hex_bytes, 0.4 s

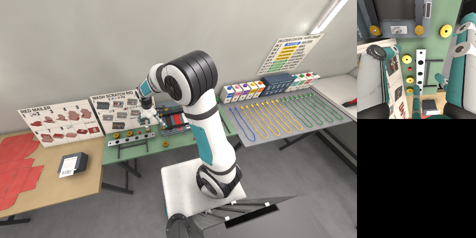R -191 676 460, -4 100 -6, -65 -7 -76, 101, tips 0 -63 147, 112 -36 130, 33 45 147, -34 46 147, -113 -37 129. Base. Head -14 54. Camera 837, 0 81 58, 100 0 0

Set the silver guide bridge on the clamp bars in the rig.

7AD8C680087A7E1B708D980088380080080080079A76F80186776F801800800800800800800800800
